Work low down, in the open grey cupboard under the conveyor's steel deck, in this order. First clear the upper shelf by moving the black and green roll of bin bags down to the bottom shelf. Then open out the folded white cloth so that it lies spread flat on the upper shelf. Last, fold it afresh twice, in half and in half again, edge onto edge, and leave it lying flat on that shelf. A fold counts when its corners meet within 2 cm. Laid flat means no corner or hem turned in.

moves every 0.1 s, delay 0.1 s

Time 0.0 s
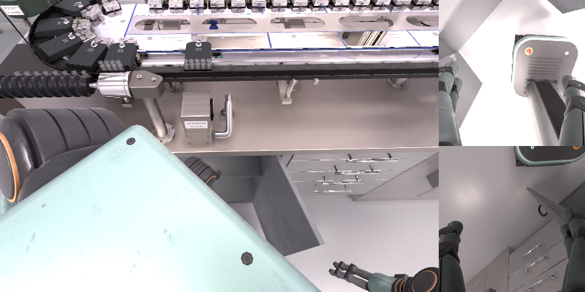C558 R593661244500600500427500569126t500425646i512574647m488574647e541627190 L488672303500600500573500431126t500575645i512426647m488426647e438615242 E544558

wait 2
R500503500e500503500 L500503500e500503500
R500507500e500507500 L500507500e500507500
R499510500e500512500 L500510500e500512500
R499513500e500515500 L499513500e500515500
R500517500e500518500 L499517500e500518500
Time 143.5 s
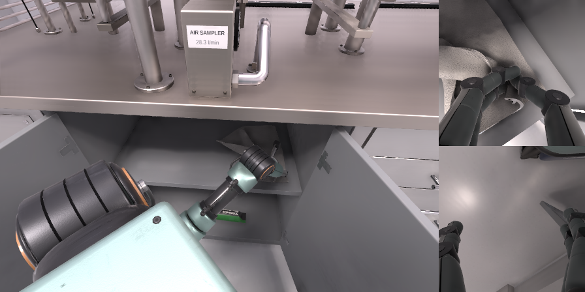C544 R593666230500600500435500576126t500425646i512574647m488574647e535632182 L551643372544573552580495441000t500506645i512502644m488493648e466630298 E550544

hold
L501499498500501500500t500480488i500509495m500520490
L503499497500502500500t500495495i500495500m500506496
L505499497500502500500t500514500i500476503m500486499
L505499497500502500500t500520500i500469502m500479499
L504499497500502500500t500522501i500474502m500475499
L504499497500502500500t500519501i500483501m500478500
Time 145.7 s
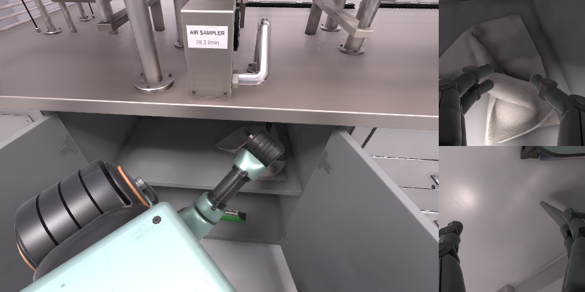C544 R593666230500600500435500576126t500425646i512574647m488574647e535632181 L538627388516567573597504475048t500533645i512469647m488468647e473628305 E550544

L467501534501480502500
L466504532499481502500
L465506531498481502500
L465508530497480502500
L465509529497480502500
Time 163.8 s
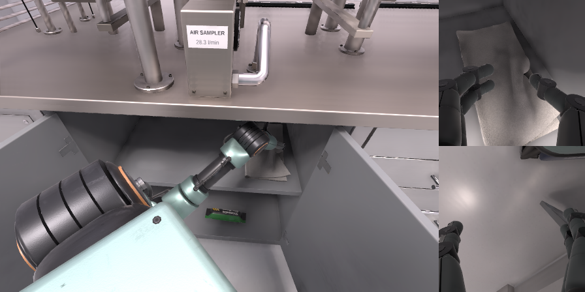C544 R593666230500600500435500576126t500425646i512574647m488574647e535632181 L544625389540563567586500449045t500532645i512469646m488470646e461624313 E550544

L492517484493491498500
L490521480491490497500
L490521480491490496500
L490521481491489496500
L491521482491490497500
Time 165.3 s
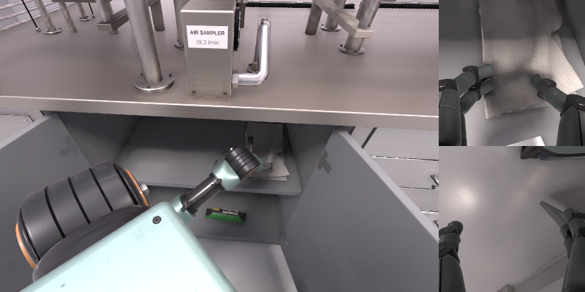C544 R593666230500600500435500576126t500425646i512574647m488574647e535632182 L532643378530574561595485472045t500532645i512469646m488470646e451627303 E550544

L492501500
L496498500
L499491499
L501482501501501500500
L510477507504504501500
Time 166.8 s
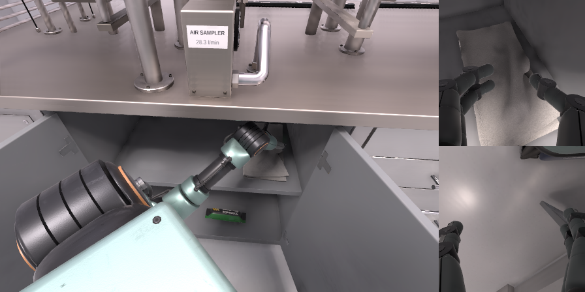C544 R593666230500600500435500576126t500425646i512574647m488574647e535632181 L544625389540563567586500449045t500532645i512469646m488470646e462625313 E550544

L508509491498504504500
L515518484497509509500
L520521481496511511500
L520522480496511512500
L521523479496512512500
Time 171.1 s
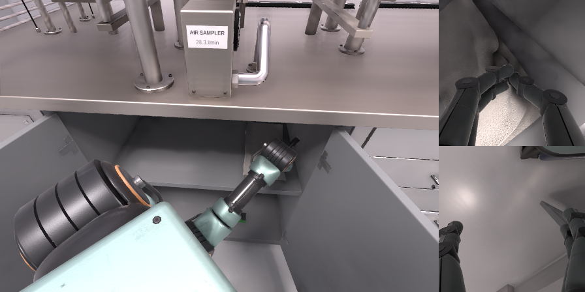C544 R593666230500600500435500576126t500425646i512574647m488574647e535632181 L556642380529576558567528431000t500505646i512494647m488489647e483628299 E550544

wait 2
L499499499
L496500496500504500500
L493501492500509500500
L492502490501512500500
L492503489500511500500
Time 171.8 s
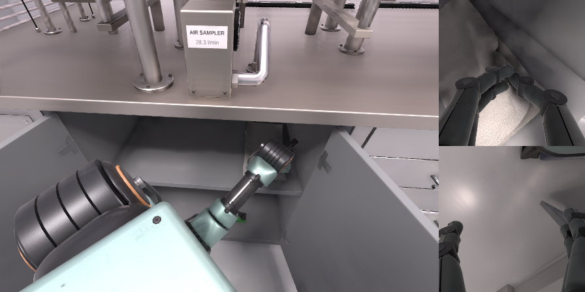C544 R593666230500600500435500576126t500425646i512574647m488574647e535632181 L554642378532576557563528427000t500505646i512494647m488490647e479629299 E550544

L495505493500507500500
L498507497
L499506499500501500500m500520491
hold
hold
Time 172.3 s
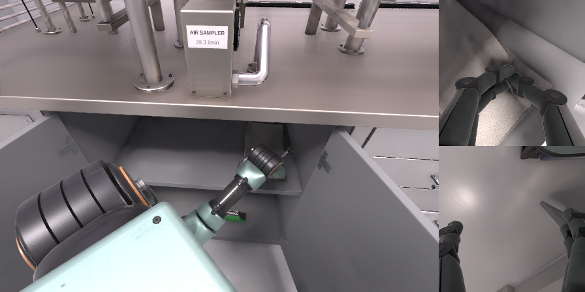C544 R593666230500600500435500576126t500425646i512574647m488574647e535632181 L552645375538576553554529421000t500505646i512494647m488490647e473630298 E550544

L500499500
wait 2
L501499499t500479487i500515492m500516492
L502498498t500497495i500499497m500502497
L502498498t500518499i500482500m500486500
L502498497t500521500i500480500m500480500
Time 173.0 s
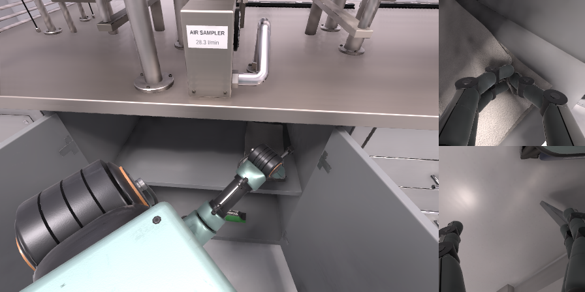C544 R593666230500600500435500576126t500425646i512574647m488574647e535632182 L553645375538576553554529421000t500505646i512494646m488489646e473630298 E550544

Lt500527501i500476501m500478501
L501498497t500516500i500486500m500488500
L502498498t500508500i500493500m500496500
L502498498t500501500
L502499498
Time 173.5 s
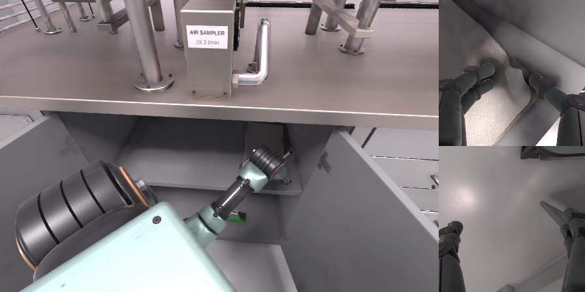C544 R593666230500600500435500576126t500425646i512574647m488574647e535632182 L554644374538576553554529421046t500532645i512469646m488469647e475630296 E550544

L501498497
L501491498
L500484499500500498500
L496477501498497493500
L492474503497493487500
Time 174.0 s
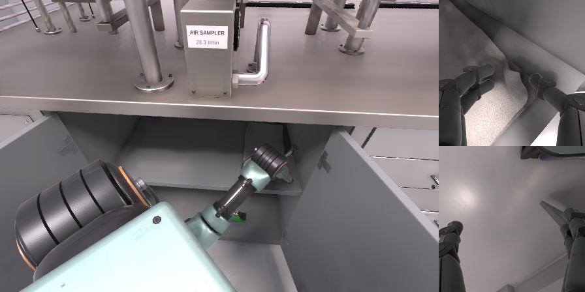C544 R593666230500600500435500576126t500425646i512574647m488574647e535632182 L555641373539575553554528421046t500532646i512469646m488469647e476630296 E550544

L490476510497489485500
L489482518497486487500
L488488529498484491500
L487492538499482493500
L487495542499481494500
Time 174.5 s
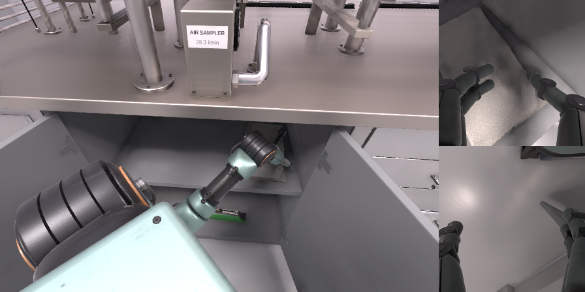C544 R593666230500600500435500576126t500425646i512574647m488574647e535632181 L550631380543569558573511433046t500532646i512469646m488469647e467628306 E550544

L487494543499481494500
L486494542499481495500
L487494539499482495500
L492496524499488497500
L497498509
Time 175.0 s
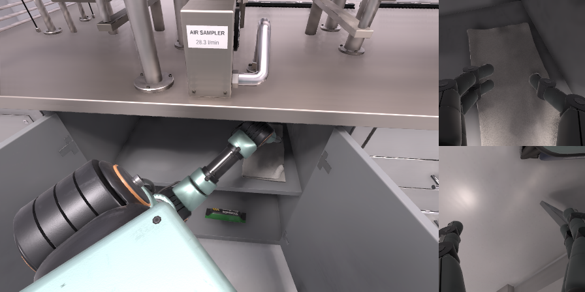C544 R593666230500600500435500576126t500425646i512574647m488574647e535632181 L543629402528567568592501461046t500532646i512469646m488469647e468622319 E550544

hold
hold
hold
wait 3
L502503515498499498500
L504508531495498496500
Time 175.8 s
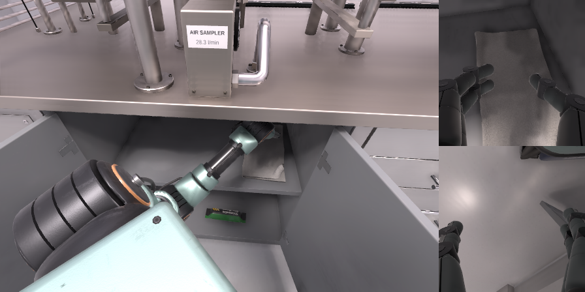C544 R593666230500600500435500576126t500425646i512574647m488574647e535632181 L542629405526567569594500465046t500532646i512469646m488469647e469621320 E550544

L505511539494497495500
L505511539494497495500
L505510539494497495500
L504510538494498495500
L503512530496499496500
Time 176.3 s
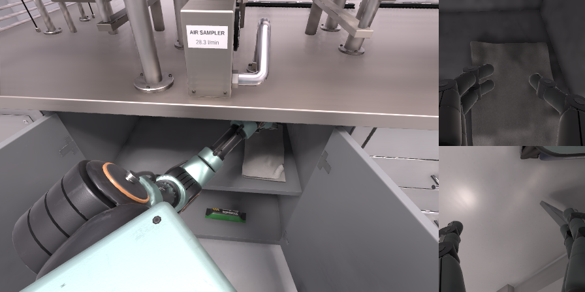C544 R593666230500600500435500576126t500425646i512574647m488574647e535632181 L545635423528572563595490470046t500532646i512469646m488469647e475613331 E550544

L501514521498499498500
L498515512
L495514504
L491508500
L489503500
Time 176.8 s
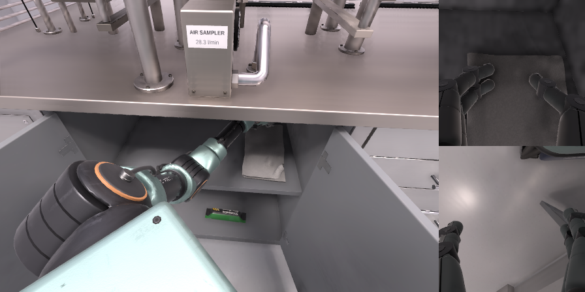C544 R593666230500600500435500576126t500425646i512574647m488574647e535632181 L545642433530574560595485472046t500532646i512469646m488469647e479608335 E550544

L488500501
L488500501
L488500500
L488499500
L488499501
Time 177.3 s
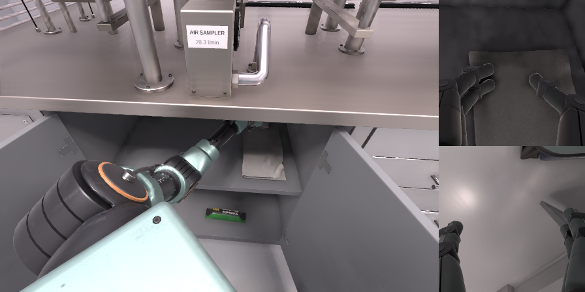C544 R593666230500600500435500576126t500425646i512574647m488574647e535632181 L539644433530574561595485472045t500532646i512469646m488470647e473609335 E550544

L489498500
L493487498
L499477494501500500500m500499500
L506474483503502503500
L510477471506503507500
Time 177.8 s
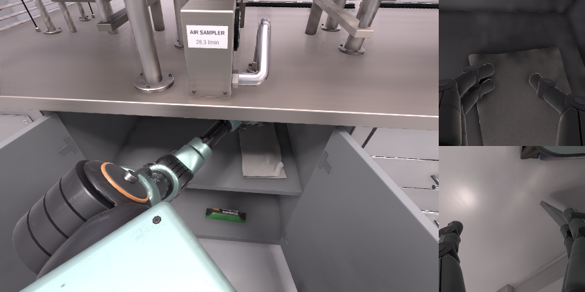C544 R593666230500600500435500576126t500425646i512574647m488574647e535632181 L535639433530573561595485472045t500532646i512469646m488470647e469609336 E550544

L514479462508504508500
L514481462508504508500
L509488476505503505500
hold
L500498499
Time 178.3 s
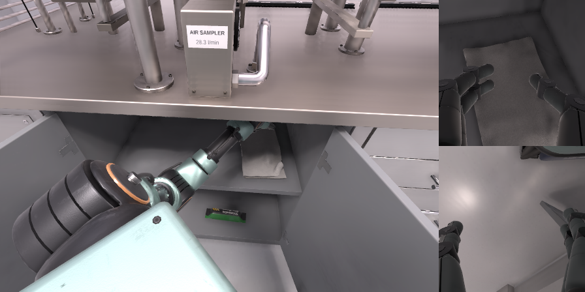C544 R593666230500600500435500576126t500425646i512574647m488574647e535632181 L541630417525569568594500465046t500532646i512469646m488469647e470616328 E550544

hold
L501499497
L505502482500502502500
L509504466500504503500
L512505457500505504500
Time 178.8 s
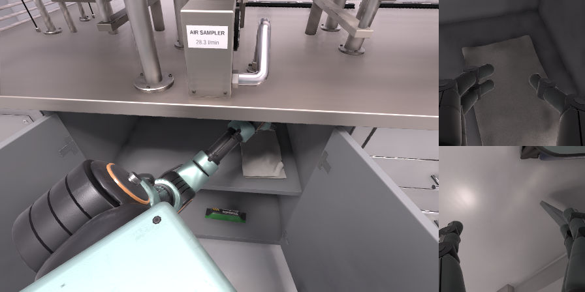C544 R593666230500600500435500576126t500425646i512574647m488574647e535632181 L541630414525570567593501464046t500532646i512469646m488469647e470617326 E550544

L512506457500504504500
L512506457501504504500
L512505457501505504500
L512506456500505505500
L512505457500505505500
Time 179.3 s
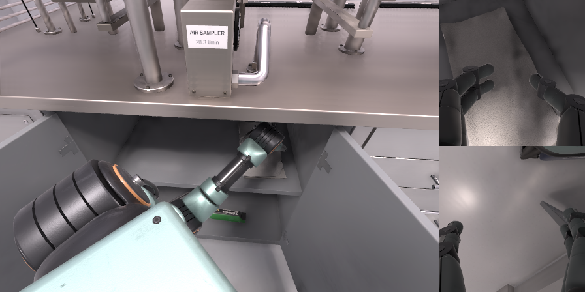C544 R593666230500600500435500576126t500425646i512574647m488574647e535632181 L548634392526571566589508456046t500532646i512469646m488469647e476626310 E550544

L512506456500505504500
L511505459500504504500
L507503474
L503500489500501501500
hold
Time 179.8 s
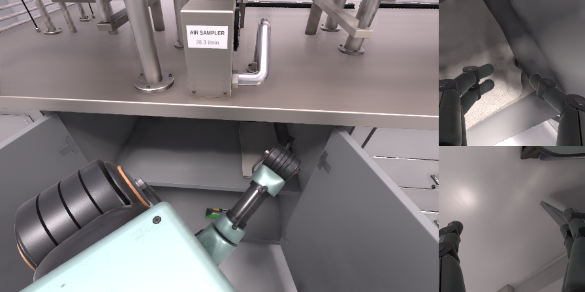C544 R593666231500600500435500576126t500425646i512574647m488574647e535632182 L553637372525573564585514450046t500532646i512469646m488469647e486630288 E550544

hold
hold
hold
L499499501
hold
hold
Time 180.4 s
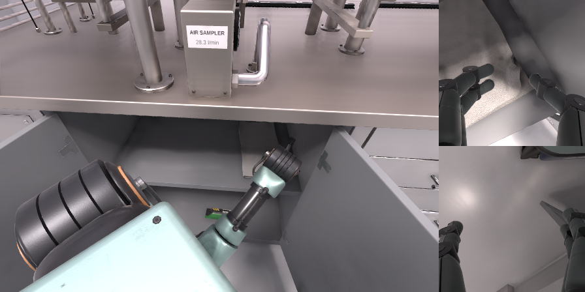C544 R593666230500600500435500576126t500425646i512574647m488574647e535632182 L553637372525573564585514450046t500532646i512469646m488469647e486630288 E550544

L500500500
hold
hold
L501504502
L502510504500501500500
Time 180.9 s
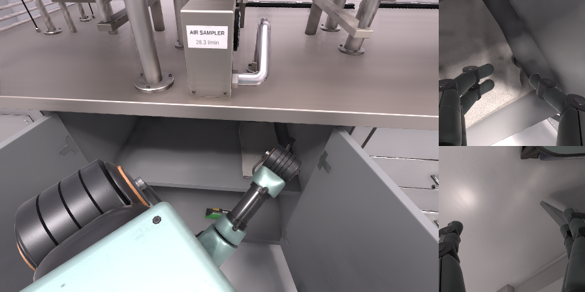C544 R593666230500600500435500576126t500425646i512574647m488574647e535632182 L553637373526573564585514450046t500532646i512469646m488469647e485630288 E550544

L503513505
L503513505
L503512505501501500500
L503512505
hold
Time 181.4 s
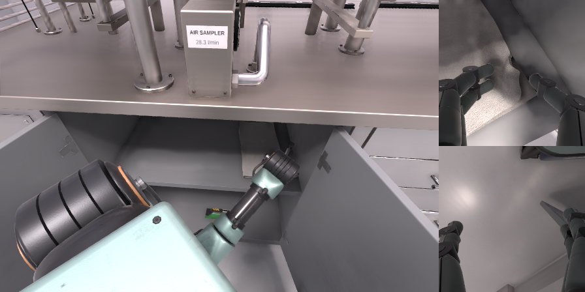C544 R593666230500600500435500576126t500425646i512574647m488574647e535632182 L555644375526572564584515448046t500532646i512469646m488469647e484630290 E550544

L500502500
L500499500500500499500
hold
hold
Lt500496500i500504500m500504500
Lt500495500i500505500m500505500
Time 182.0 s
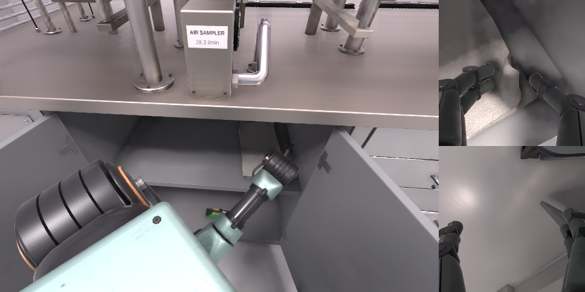C544 R593666230500600500435500576126t500425646i512574647m488574647e535632182 L555645376527572564584514448045t500531646i512470646m488469647e483630290 E550544

L499499499t500495500m500505500
Lt500495500i500505500m500505500
Lt500495500i500505500m500505500
Lt500495500i500505500m500505500
Lt500495500i500505500m500505500
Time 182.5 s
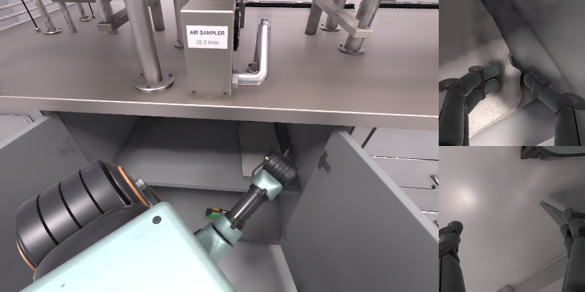C544 R593666230500600500435500576126t500425646i512574647m488574647e535632182 L555645376527572564584514448030t500524646i512477646m488476647e483630290 E550544

Lt500495500i500505500m500505500
Lt500495500i500505500m500505500
Lt500495500i500505500m500505500
Lt500495500i500505500m500506500
Lt500495500i500505500m500506500
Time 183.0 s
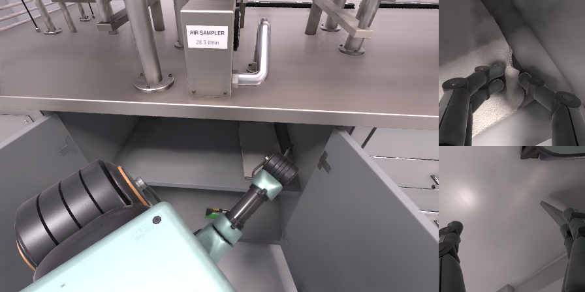C544 R593666230500600500435500576126t500425646i512574647m488574647e535632182 L555645376527572564584514448017t500516646i512484646m488482647e483630290 E550544

Lt500495500i500505500m500506500
Lt500495500i500505500m500506500
Lt500495500i500505500m500506499
L500499500t500495500i500505500m500507499
Lt500494500i500505500m500507499
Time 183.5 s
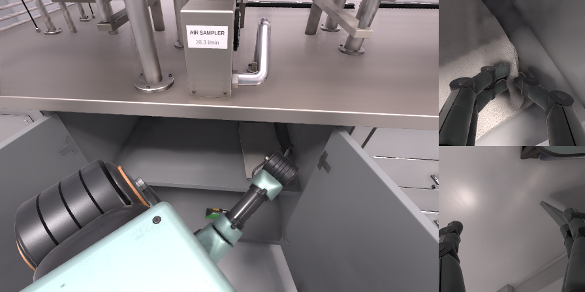C544 R593666230500600500435500576126t500425646i512574647m488574647e535632182 L555645376527572564584514448004t500510646i512490647m488489647e483630290 E550544

Lt500494499i500506499
Lt500498499i500507499m500507499
Li500508499m500503499
Li500508499
Lt500491496i500506497m500507497
Lt500482492i500511494m500513494
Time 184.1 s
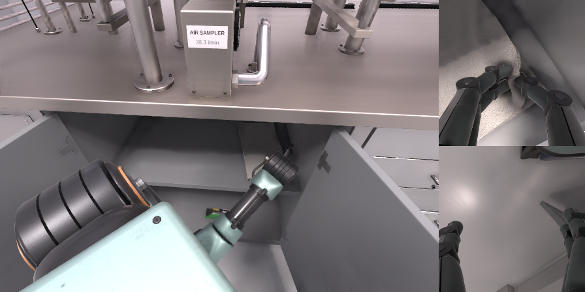C544 R593666230500600500435500576126t500425646i512574647m488574647e535632182 L555645376527572564584514448002t500511647i512494648m488491648e483630290 E550544

Lt500474487i500517490m500519491
Lt500473485i500520489m500521490
hold
hold
hold
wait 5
